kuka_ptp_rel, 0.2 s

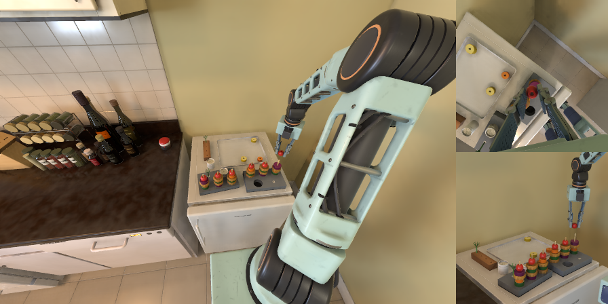R joints 37 28 18 103 -13 47 25, 492 -199 184, 6 -4 -100, -62 -79 0, 27. Torso joints 430. Base. Camera 0 125 718, 69 -8 -72, -12 -99 0

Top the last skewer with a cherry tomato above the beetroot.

PTP_REL {A1 0.13, A2 -0.65, A3 -0.07, A4 1.81, A5 0.05, A6 -1.18, A7 0.07}
GRIP(23.7)
